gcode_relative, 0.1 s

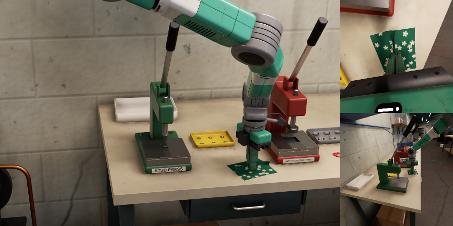R 420 233 13, 0 0 -100, 29 -96 0, 2. Base. Camera -111 -1199 771, 18 91 -37, 98 -19 1

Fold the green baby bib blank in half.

G91 G1 X1.0 Y-2.1 Z9.5 A0.0 B0.0 C0.0 S2.8
